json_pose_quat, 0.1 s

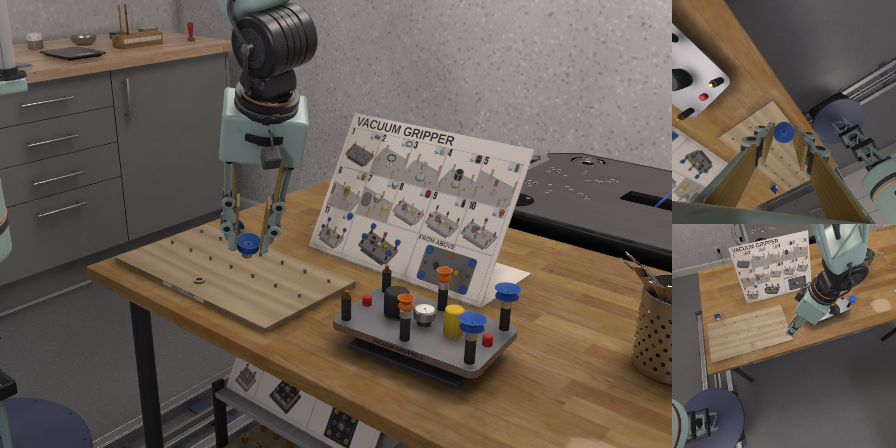R 693 228 184, -32 11 -94, -66 -74 14, 38. Base. Camera 1532 -524 650, -61 70 -37, 75 66 0
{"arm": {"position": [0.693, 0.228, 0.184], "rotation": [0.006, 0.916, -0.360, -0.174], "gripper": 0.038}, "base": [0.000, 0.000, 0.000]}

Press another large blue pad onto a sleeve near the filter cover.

{"arm": {"position": [0.742, 0.251, 0.181], "rotation": [0.009, 0.930, -0.352, -0.106], "gripper": 0.029}}
